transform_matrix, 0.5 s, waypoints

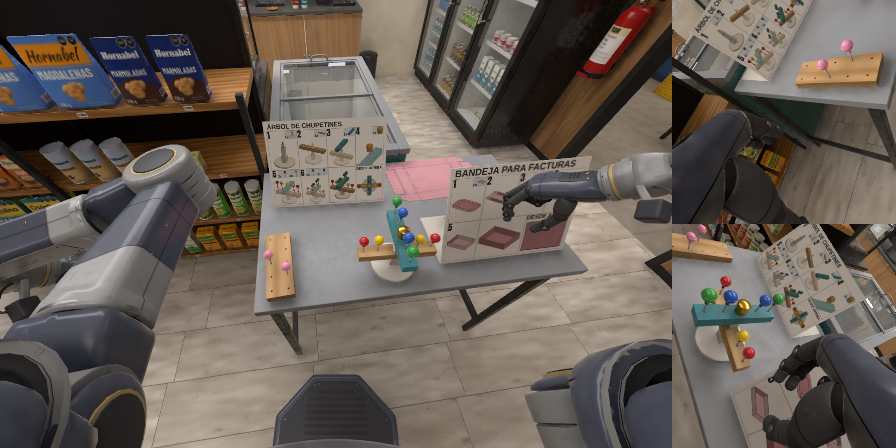R 429 -393 1116, 0 0 -100, 68 73 0, 35, tips 15 22 124, 23 72 125, 6 72 125, -10 40 66, -21 40 59. L 335 437 1022, -1 0 -100, -84 55 1, 96, tips 15 12 123, 21 -106 124, 4 -106 125, -13 -107 122, -28 -104 102. Base. Head 0 52. Camera 108 -1 1517, 61 0 -79, 0 -100 0
right matrix: -0.733 0.680 -0.001 0.429 0.680 0.733 0.005 -0.393 0.004 0.003 -1.000 1.116; gripper: 0.035; thumb: 0.015 0.022 0.124; index: 0.023 0.072 0.125; middle: 0.006 0.072 0.125; ring: -0.010 0.040 0.066; little: -0.021 0.040 0.059
left matrix: -0.550 -0.835 -0.006 0.335 -0.835 0.550 0.002 0.437 0.002 0.006 -1.000 1.022; gripper: 0.096; thumb: 0.015 0.012 0.123; index: 0.021 -0.106 0.124; middle: 0.004 -0.106 0.125; ring: -0.013 -0.107 0.122; little: -0.028 -0.104 0.102
base: 0.000 0.000 0.000
head: 0.001 0.908

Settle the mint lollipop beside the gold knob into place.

right matrix: -0.734 0.679 0.000 0.441 0.679 0.734 0.003 -0.374 0.002 0.002 -1.000 1.111; index: 0.024 0.071 0.125; ring: -0.010 0.040 0.065; little: -0.022 0.040 0.059
left matrix: -0.550 -0.835 -0.006 0.335 -0.835 0.550 0.000 0.438 0.003 0.005 -1.000 1.021
